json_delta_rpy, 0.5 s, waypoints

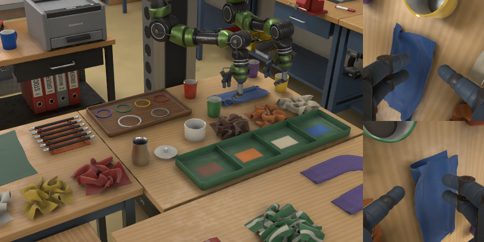R 413 -16 87, -43 1 -90, -90 7 43, 46, tips 0 -32 145, 12 31 147, -12 31 147. L 426 201 97, -43 0 -90, 89 14 -42, 35, tips 0 27 145, 12 -26 146, -12 -25 146. Base. Camera 1860 -1159 1003, -73 46 -50, 52 85 1

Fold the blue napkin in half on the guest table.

{"right": {"position": {"x": -50.8, "y": -2.3, "z": -9.6}, "rotation": {"roll": -2.5, "pitch": -15.4, "yaw": -10.6}, "grip": 0.38, "thumb": {"thumb_x": 0.0, "thumb_y": -0.5, "thumb_z": -0.1}, "index": {"index_x": 0.0, "index_y": 0.7, "index_z": -0.1}, "middle": {"middle_x": 0.0, "middle_y": 0.9, "middle_z": -0.1}}, "left": {"position": {"x": -23.0, "y": 6.2, "z": 25.3}, "rotation": {"roll": 0.2, "pitch": -14.9, "yaw": 2.3}, "thumb": {"thumb_x": 0.0, "thumb_y": 0.2, "thumb_z": -0.1}, "index": {"index_x": 0.0, "index_y": -0.4, "index_z": -0.1}, "middle": {"middle_x": 0.0, "middle_y": -0.4, "middle_z": 0.0}}, "base": {"forward": -0.1, "left": 0.1, "turn_left": 0.0}}
